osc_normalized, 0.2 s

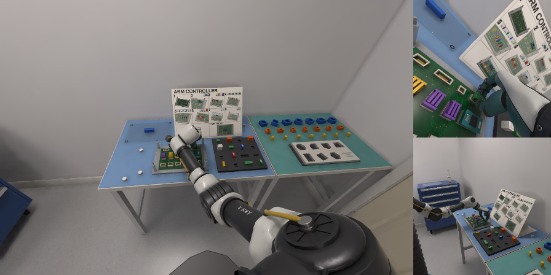R 631 -382 44, -3 -18 -98, 86 -50 6, 10, tips 15 34 124, 24 58 125, 7 59 125, -10 43 56, -22 42 51. Base. Head -36 40. Camera 87 -53 687, 58 -45 -68, -59 -81 3

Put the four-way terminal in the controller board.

[0.001, -0.001, 0.005, 0.000, 0.000, 0.000, 1.00, 0.005, -0.002, 0.007, 0.000, 0.000, 0.000, 0.000, 0.000, 0.000, 0.000, 0.000, 0.000, 0.000, 0.000, 0.000, 0.000, 0.000, 0.000, 0.000, 0.000]
